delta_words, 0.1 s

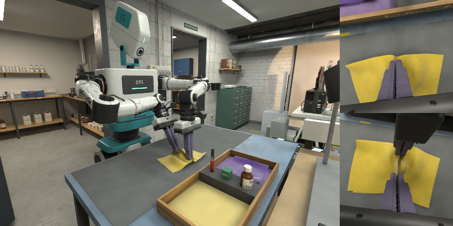R 29 326 716, 37 85 -37, -70 0 -71, 3. L 82 333 662, 5 100 -5, -70 0 -72, 2. Base. Camera 364, 0 20 98, 100 1 0

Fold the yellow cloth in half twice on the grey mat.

R up 12 near 1 tipnear 2 tipright 2 open 1 L left 2 up 15 near 1 tipnear 1 tipright 2 open 1 B500500500
